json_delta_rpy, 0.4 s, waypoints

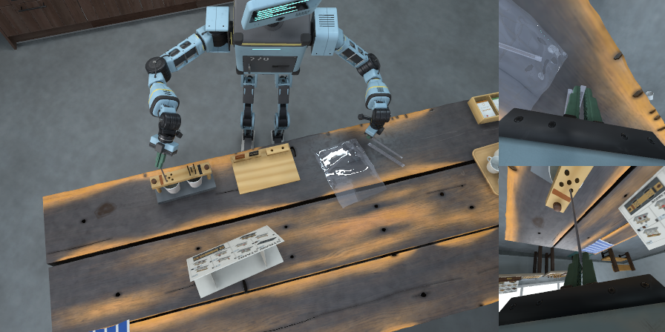R 675 -484 1110, 63 -30 -72, 43 90 -1, 5. L 363 538 807, 0 0 -100, -79 62 0, 9. Base. Camera 1390 -88 2741, -40 0 -92, -1 100 0

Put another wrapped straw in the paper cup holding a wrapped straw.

{"right": {"position": {"x": 0.1, "y": 0.9, "z": -64.2}, "grip": 0.00}, "left": {"rotation": {"roll": 0.0, "pitch": -0.1, "yaw": 0.0}, "grip": 0.05}}
